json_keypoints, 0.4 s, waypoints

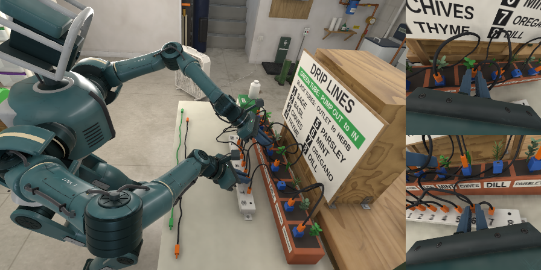R 608 -101 858, 80 22 -56, 27 -96 0, 11. L 697 4 925, 79 -26 -56, -31 -95 0, 11. Base. Camera 429 -582 1435, 4 77 -64, 100 -1 6
{"right": {"points": [511.6, -127.4, 924.9, 603.5, -86.0, 857.9, 611.7, -115.7, 857.9]}, "left": {"points": [602.0, 35.0, 991.4, 692.1, -10.3, 924.6, 701.5, 19.0, 924.5]}, "base": [0.0, 0.0, 0.000]}

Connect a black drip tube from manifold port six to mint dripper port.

{"right": {"points": [512.4, -127.7, 904.4, 605.3, -91.9, 836.7, 610.6, -111.2, 836.7]}, "left": {"points": [603.1, 36.6, 970.6, 694.5, -3.1, 903.1, 700.6, 15.9, 903.0]}}
